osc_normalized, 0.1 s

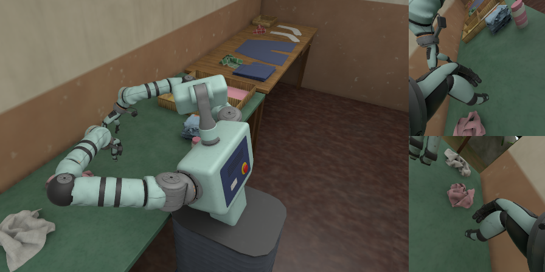R 620 -39 183, 9 0 -100, 52 85 4, 29, tips 13 19 105, 17 60 106, 3 60 105. L 482 78 182, 0 0 -100, -40 92 0, 28, tips 13 -19 105, 18 -60 105, 4 -60 105. Base. Camera -288 751 1016, 37 -71 -60, -88 -48 2

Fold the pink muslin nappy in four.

[0.000, 0.002, 0.000, 0.000, 0.000, 0.000, 0.29, 0.000, 0.000, 0.000, 0.000, 0.000, 0.000, 0.000, 0.000, 0.000, 0.035, 0.027, -0.026, 0.000, 0.001, 0.055, 0.25, -0.006, 0.013, 0.000, 0.000, -0.015, 0.000, 0.000, -0.011, 0.000, 0.000, 0.000, 0.000]
